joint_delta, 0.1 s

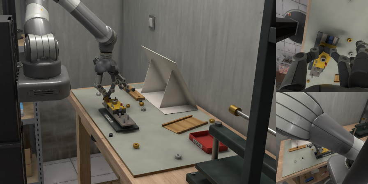R joints -97 47 -71 136 51 57 -61, 358 206 120, 0 0 -100, 92 38 0, 0, tips 0 -7 174, 30 111 168, 0 14 178, -30 110 167. Torso joints 883. Base. Camera 55 -1498 707, 25 91 -32, 97 -25 3

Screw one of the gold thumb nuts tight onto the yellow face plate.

R486532480501515536632501t500498501i500501499m500495498r500501500 B500500500
